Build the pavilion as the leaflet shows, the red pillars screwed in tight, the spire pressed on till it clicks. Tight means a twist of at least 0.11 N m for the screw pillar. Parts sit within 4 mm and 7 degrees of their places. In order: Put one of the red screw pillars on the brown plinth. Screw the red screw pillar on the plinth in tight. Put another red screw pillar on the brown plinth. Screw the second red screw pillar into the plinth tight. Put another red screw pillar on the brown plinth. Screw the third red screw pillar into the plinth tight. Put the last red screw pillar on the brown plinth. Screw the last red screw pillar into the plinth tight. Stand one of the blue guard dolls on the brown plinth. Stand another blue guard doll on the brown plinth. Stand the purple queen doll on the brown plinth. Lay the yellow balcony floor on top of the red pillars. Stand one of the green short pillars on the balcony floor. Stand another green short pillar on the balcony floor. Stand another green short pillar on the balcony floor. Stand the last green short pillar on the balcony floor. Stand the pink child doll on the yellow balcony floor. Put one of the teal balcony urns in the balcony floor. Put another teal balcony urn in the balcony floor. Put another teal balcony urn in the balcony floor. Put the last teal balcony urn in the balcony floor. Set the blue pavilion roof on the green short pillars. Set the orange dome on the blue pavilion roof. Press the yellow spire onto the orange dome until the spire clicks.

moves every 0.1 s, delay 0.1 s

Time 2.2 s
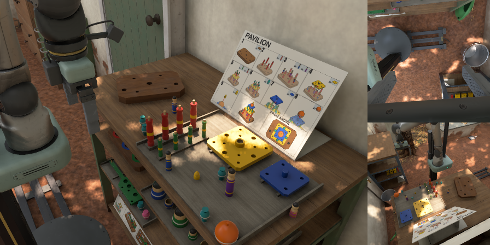C536 R449587381499600502558502419110e385527444

hold
R503500503
R508501507501500499500
R513501512501500498500
R517501516502500497500
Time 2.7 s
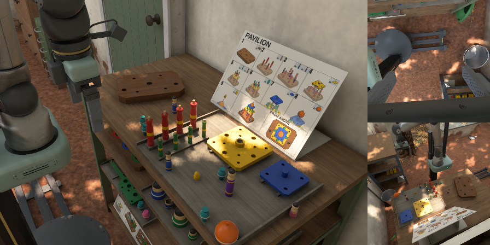C536 R452587383500600502558502419110e385527445

R522503522503499496500
R528505526503499496500
R530505529503500496500
R530503532503500495500
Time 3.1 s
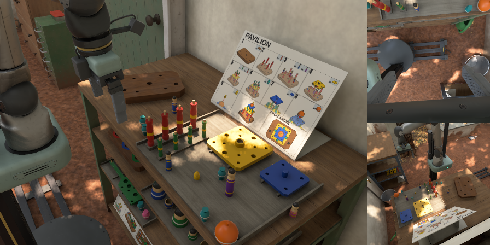C536 R462589394506600506559502419110e386527445

R530502532503499495500
R531503532503499495500
R533504532504499495500
R533503532504499495500
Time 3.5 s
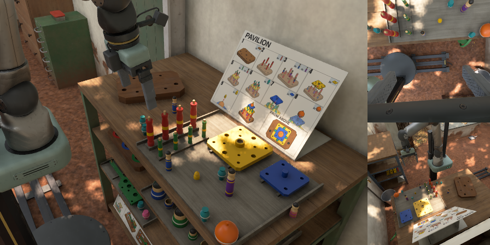C536 R475590408513599511560501420110e388527446

R533503532503500495500
R533504531503500495500
R532504530504499495500
R531504529504499495500
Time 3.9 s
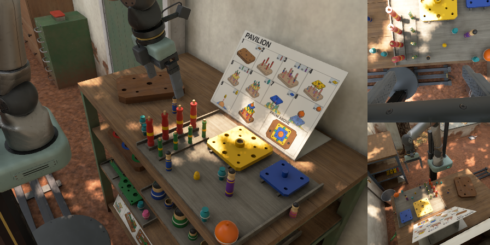C536 R490592423519597516560502420110e393528446

R532503530503499495500
R533502531503500495500
R533502532504500495500
R532501531504499495500
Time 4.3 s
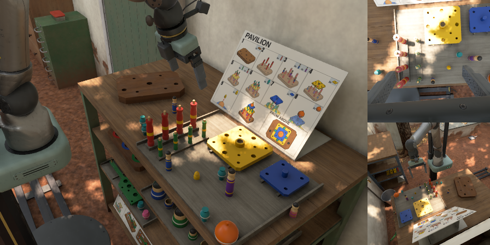C536 R504593436526594522561502421110e400530446

R532503530503499495500
R532505531503500495500
R532504532504500494500
R533504533504499494500e520509499
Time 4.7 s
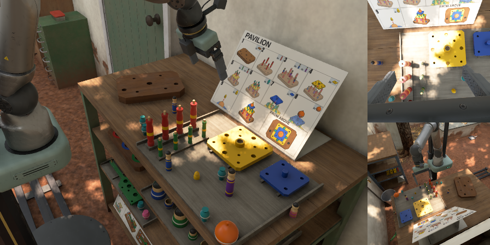C536 R517594450532591527562502421110e408533447

R530503529503499495500
R524503522502500496500
R517501516502500497500
R513501512502500498500
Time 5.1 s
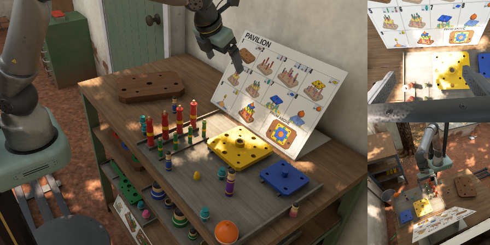C536 R529596462537588531563501422110e416536448

R508501508
R503500503
hold
hold
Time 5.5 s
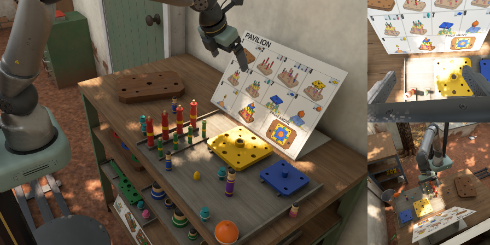C536 R532596465538587532563501422110e419538448

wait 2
R499500501 B500499500
R498500502 B500497500
R498500503 B500496500
R498500504 B500495500
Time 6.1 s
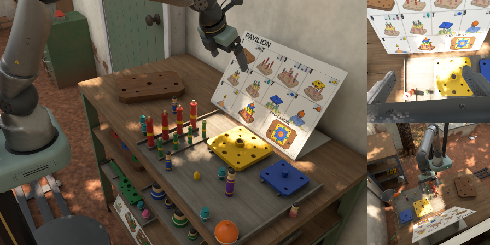C536 R532596465538587532563501422110e419538448

R497500506 B500494500
R496500506 B500493500
R495500507 B500492500
R495500508 B500491500
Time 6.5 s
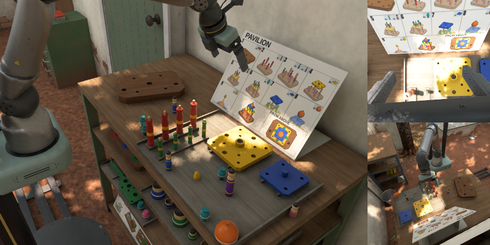C536 R532596465538587532563501422110e419537446

R495500508 B500490500
R494500508 B500489500
R493500510 B500488500
R493500511 B500488500
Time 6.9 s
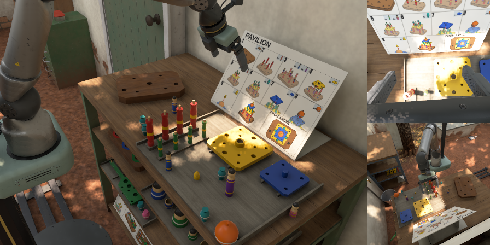C536 R532596465538587532563501422110e419536444

R493500511 B500487500
R491500512 B500486500
R491500512 B500485500
R492500512 B501485500
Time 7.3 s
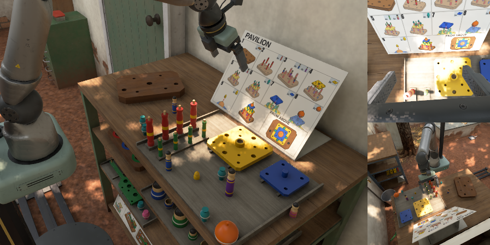C536 R532596465538587532563501422110e419534441

R492500513 B501484500
R491500514 B499484500
R490500513 B500484500
R490499514 B501483500
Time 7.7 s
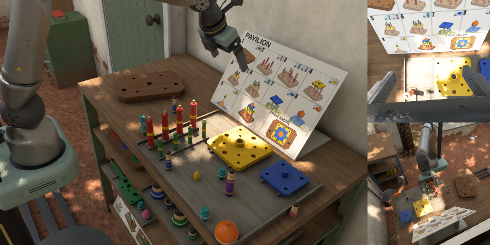C536 R532596465538587532563501422110e420533437

R492501515 B500483500
R490499512 B500483500
R491500514 B500483500
R491500514 B500483500
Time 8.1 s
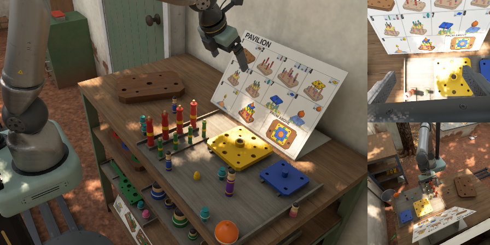C536 R532596465538587532563501422110e421531433

R491500513 B500484500
R491501514 B500484500
R491500513 B500484500
R491500512 B500484500
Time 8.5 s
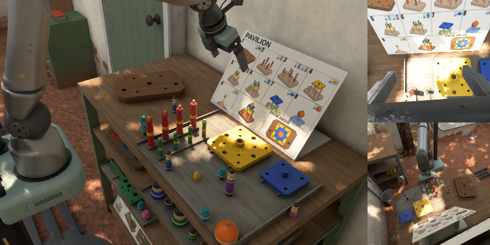C536 R532596465538587532563501422110e422530428

R491500512 B500485500
R492500512 B500486500
R493500512 B500487500
R493500511 B500487500
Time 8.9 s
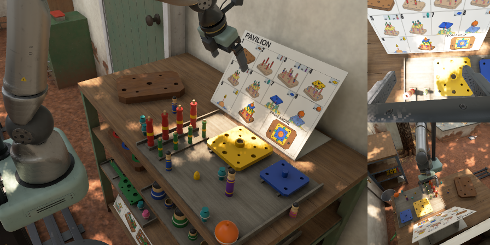C536 R532596465538587532563501422110e423529424

R493500510 B500488500
R494500509 B500489500
R494500509 B501490500
R494500508 B501490500
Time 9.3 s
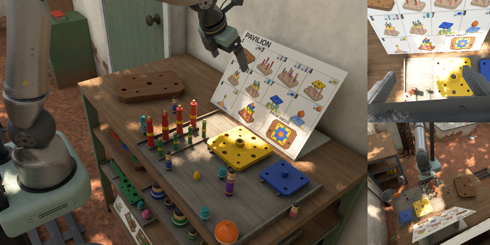C536 R532596465538587532563501422110e424529420

R496500507 B499491500
R496499505 B499493500
R496500505 B501494500
R497501505 B501495500
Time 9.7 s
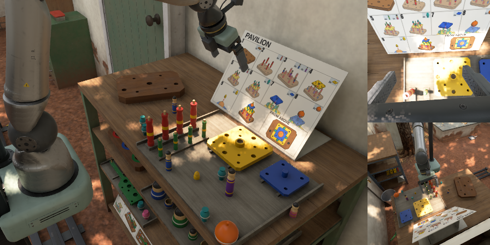C536 R532596465538587532563501422110e425529418

R498500503 B500496500
B500497500
R500500502
hold
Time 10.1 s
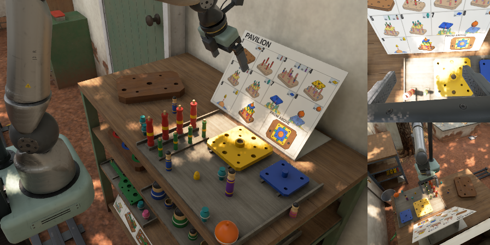C536 R532596465538587532563501422110e426528417

hold
hold
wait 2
R500501500
Re501494500
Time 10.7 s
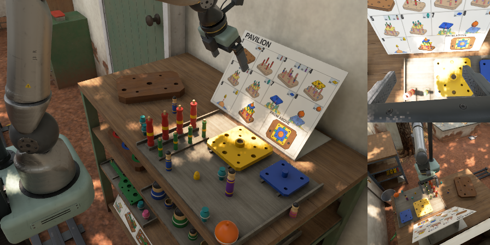C536 R532596465538587532563501422110e426528417

Re503489500
Re503486500
Re504485500
Re505483501
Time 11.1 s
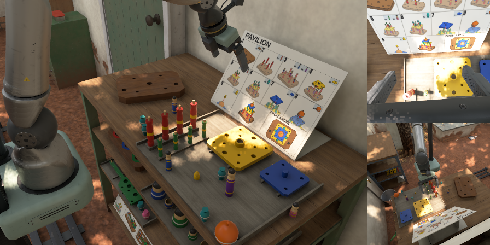C536 R532596465538587532563501422110e427525417

Re505482501
Re506482500
Re506482500
Re506483501
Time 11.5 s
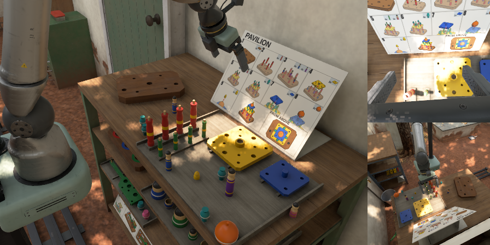C536 R532596465538587532563501422110e429517417

Re505485501
R500499500e505488500
Re503491500
hold
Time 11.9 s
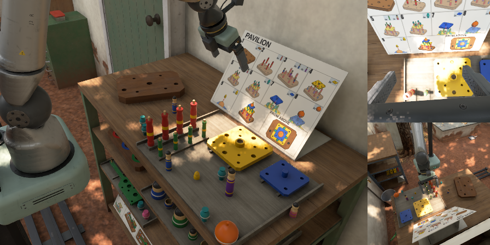C536 R532596465538587532563501422110e431510417

hold
hold
hold
hold
R498501500499500502500
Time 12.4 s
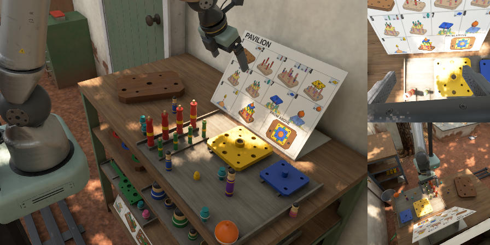C536 R532596465538587532563501422110e432509417

R496502500497499503500
R493503500496498505500
R491503500495498507500
R489505500493498509500
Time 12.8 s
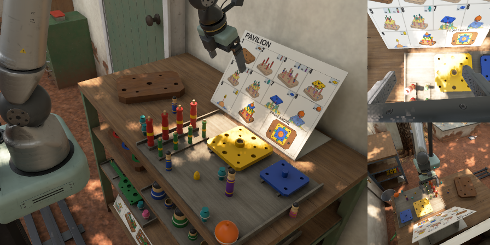C536 R530597465533590529564501423110e432510418

R487506500492497510500
R485506500491497510500
R485505499491497510500
R485505499491497511500
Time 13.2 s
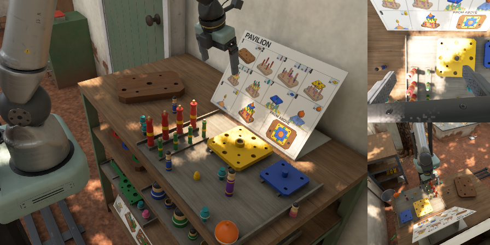C536 R524599465518597518567501426110e435511420

R486505499491497511500
R488505500492497509500
R489504500494497507500
R492503499495498505500
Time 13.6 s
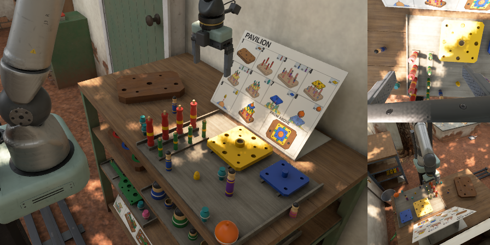C536 R518601464504600506570502429110e439512423

R495501499496499504500
hold
hold
hold
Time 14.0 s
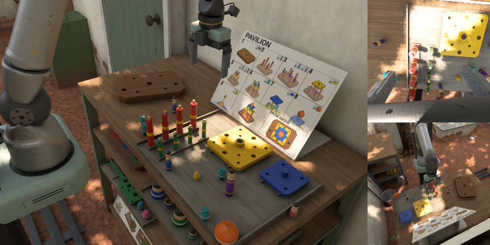C536 R516602464499600501571502430110e441513424

R499501500500498500500
R498502501500495500500
R498502501500492500500
R498502501500490500500
R497502501500488500500
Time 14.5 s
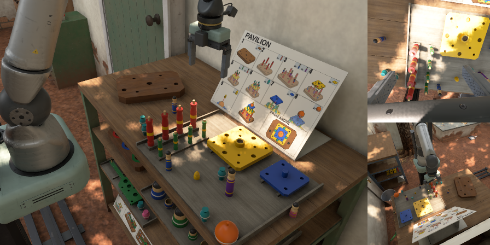C536 R516602464499600501576502435110e441513424

R496503501500486500500
R496504502500485500500
R496504503500485500500
R495503503500484500500
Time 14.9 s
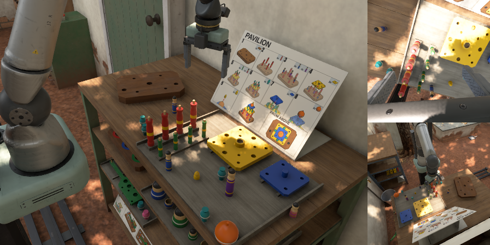C536 R514604465499600501588502452110e440513424

R495503503500484500500
R495503502500485500500
R496503501500485500500
R496503501500485500500
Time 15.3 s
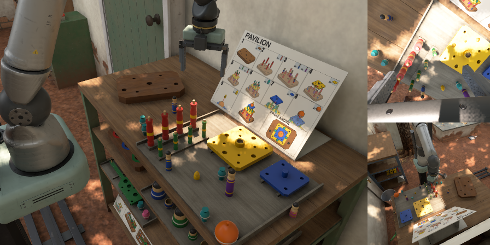C536 R512605466498600500597502474110e440513423

R496504501500485500500
R496504502500484500500
R497503502500484500500
R497504502500485500500
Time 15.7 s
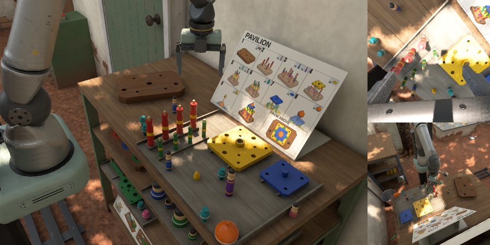C536 R510607467498600500600502498110e440513423

R496504502500485500500
R496504502500485500500
R497503501500485500500
R496503501500485500500
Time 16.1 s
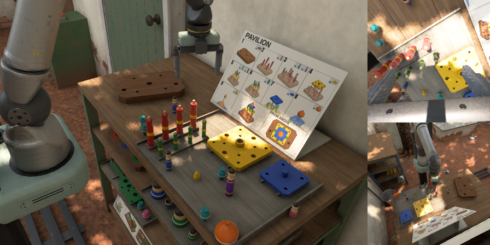C536 R509609467499600500598502521110e440513422

R495503502500485500500
R496503502500487500500
R497503501500489500500
R498502501500492500500
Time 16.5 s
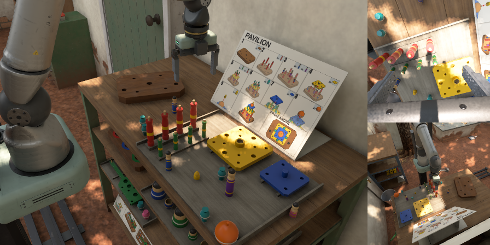C536 R507610468499600499591502542110e440513422

R498501501500494500500
hold
hold
hold
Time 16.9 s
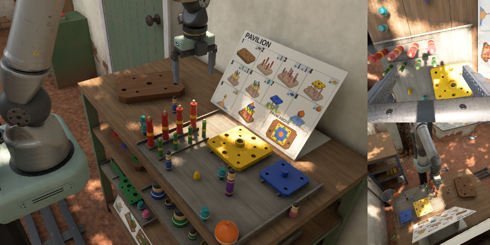C536 R506611468499600499586502551110e440512421

R500501500500498500500
R500502500500495500500
R500504501500492500500
R500504502500490500500
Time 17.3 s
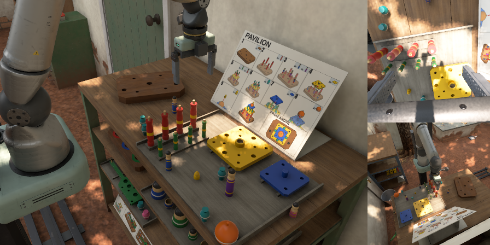C536 R506611468499600499584502554110e440513421

R500505501500487500500
R501506501500485500500
R501506502500484500500
R501506502500483500500
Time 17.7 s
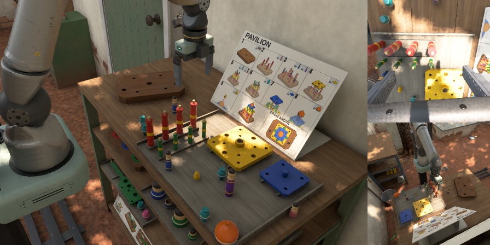C536 R506613469499600499573502569110e441513421

R500507501500483500500
R500507501500484500500
R501506501500484500500
R501505502500484500500e508502495
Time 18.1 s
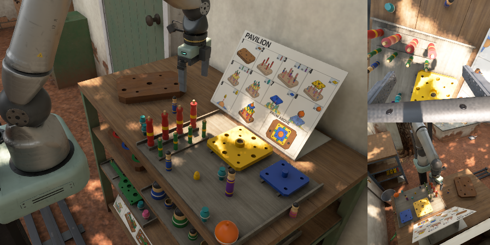C536 R507616470499600498553502585110e444514421

R501505502500484500500
R501506501500484500500
R500506502500484500500
R500506502500483500500
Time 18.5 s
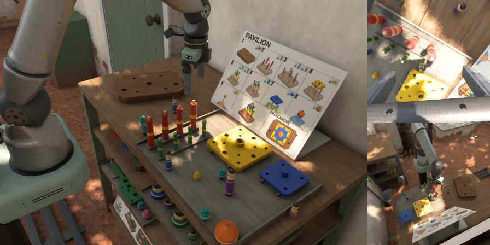C536 R507619470500600498530502595110e447515419

R500505501500484500500
R501505501500484500500
R501505501500486500500
R500505501500489500500
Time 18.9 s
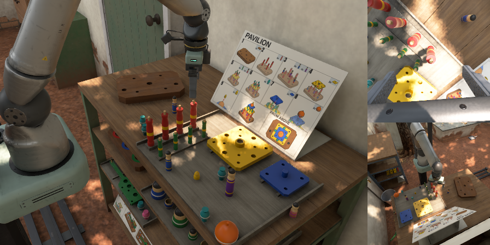C536 R507621471500600498505502600110e449517418

R500504501500492500500
R500503500500494500500
hold
hold
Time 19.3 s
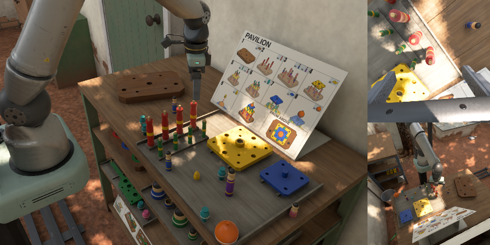C536 R507623471500600498491502600110e451517418

hold
R500503501500500500488
R500508502500500500463
R500514501
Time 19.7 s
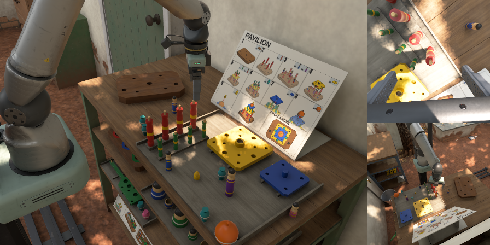C536 R507623472500600498491502600098e451518418

R499519501500500500478
R498524501
R498526502500500500497
R499527502
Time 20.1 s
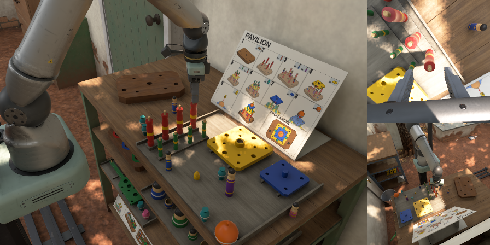C536 R507631472500600498491502600051e455520419

R499527502
R500525502
R501521500
R501515499
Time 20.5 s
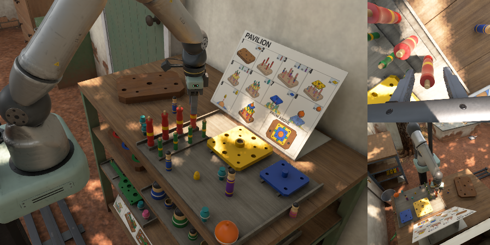C536 R506643473500600498491502600047e461525422

R500510499501500500503
R500505499
R500502499500500500497
hold
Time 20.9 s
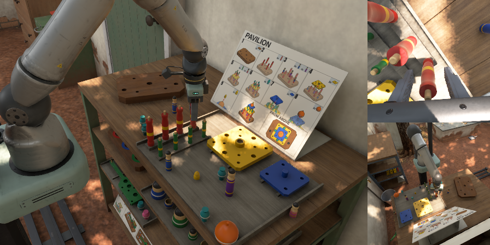C536 R507648473500600499491501600050e464527422

hold
hold
hold
R500500500500500500460
R500500500500500500460
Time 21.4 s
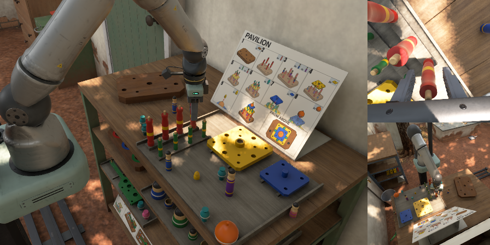C536 R507648473500600498491502600032e464527422

R500500500500500500479
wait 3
R500494500
R500487500
R500479500
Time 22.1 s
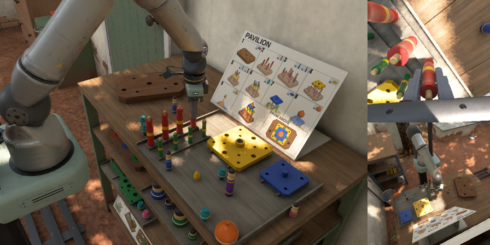C536 R507647473500600498491502600021e463526422

R500472500
R499464501500499500500
R498459504
R494463514500497500500
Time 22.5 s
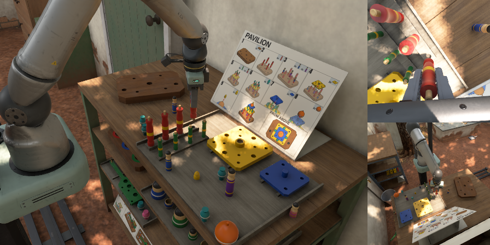C536 R506635473500600499491501600021e457521420

R490469525500495500500
R488480534499494500500
R487490538499494500500
R488497541500493501500
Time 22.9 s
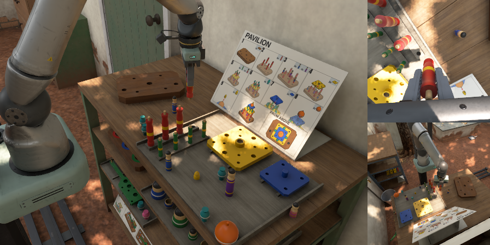C536 R502621482501600498484502599021e452518422

R488499541501492500500
R488501542501493500500
R487500542500493500500
R486499540500493500500
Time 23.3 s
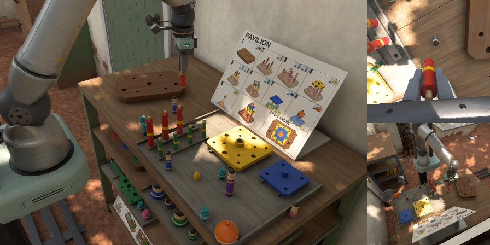C536 R496621500500600498474502596021e455522430

R485498539500493500500
R485498540500493500500
R485499542500492500500
R484498543501492500500
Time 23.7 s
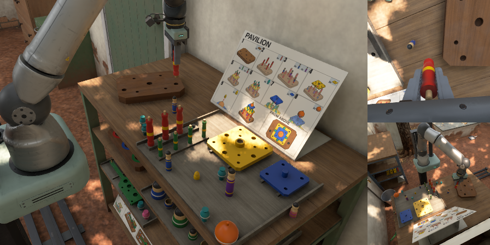C536 R490620518500600498463502593021e458527441

R484497542501493500500
R486498536500494500500
R488499529500495499500
R492500521501496500500
